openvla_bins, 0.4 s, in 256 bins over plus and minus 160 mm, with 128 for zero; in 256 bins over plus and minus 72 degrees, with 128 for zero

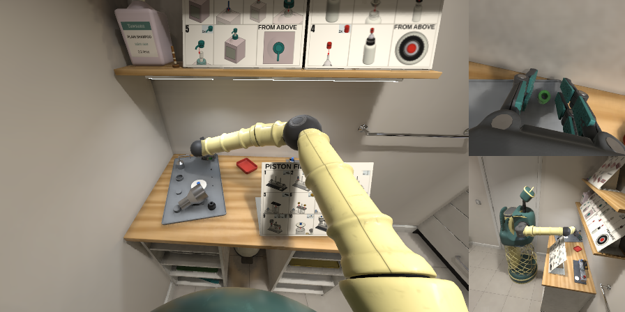R -155 -13 1007, 9 10 99, 99 7 -9, 46. Base. Camera 642, 0 -79 -61

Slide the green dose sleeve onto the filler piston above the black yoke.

127 128 128 128 128 128 62 128 128 128
